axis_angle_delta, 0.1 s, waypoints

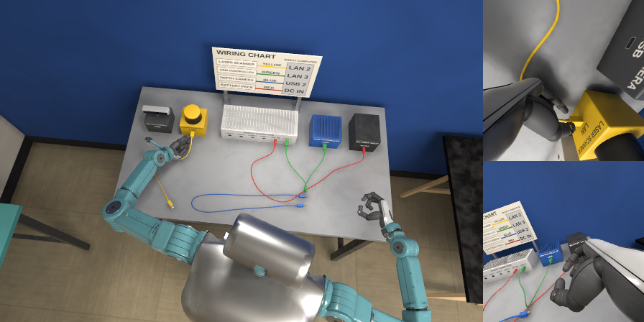R 449 -276 181, 15 85 -50, 99 -15 4, 8, tips 18 30 106, 18 64 108, 7 43 74. L 524 484 42, 95 -29 -9, 11 7 99, 11, tips 13 -29 124, 15 -65 126, 7 -44 65. Base. Camera -60 16 1434, 38 13 -92, 35 -94 1

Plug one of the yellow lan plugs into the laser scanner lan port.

right position: 0.0 0.1 -0.1; gripper: 0.9; thumb: 0.0 0.0 0.0; index: 0.0 0.0 0.0; middle: 0.0 0.0 0.0
left position: -1.5 0.5 0.4; rotation: 0.56 0.04 -0.83 11.3; gripper: 1.6; thumb: 0.2 0.3 0.1; index: 0.0 -0.3 0.0; middle: 0.0 0.0 0.6
base: 0.0 0.1 0.0
